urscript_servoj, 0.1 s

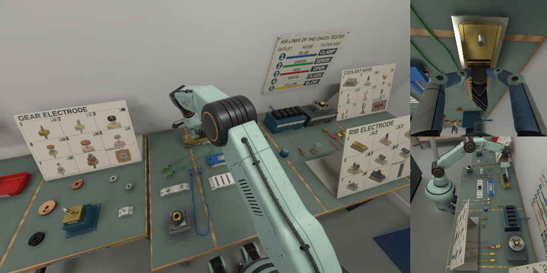R joints -9 47 59 -20 66 47, 628 29 57, 3 -28 -96, 86 -47 17, 90, tips 0 -22 146, 20 13 147, -98 57 127. Torso joints 222. Base. Camera 51 185 650, 66 -22 -72, -32 -95 0
servoj([-0.1563, 0.8287, 1.0233, -0.3467, 1.1544, 0.8227])
rq_move(94)
set_thumb([0.000, -0.022, 0.146])
set_index([0.020, 0.013, 0.147])
set_middle([-0.098, 0.057, 0.127])
set_torso([0.222])
set_base([0.000, 0.000, 0.0000])

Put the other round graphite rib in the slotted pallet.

rq_move(121)
set_thumb([0.000, -0.018, 0.144])
set_index([0.014, 0.006, 0.145])
set_base([0.000, 0.000, -0.0004])
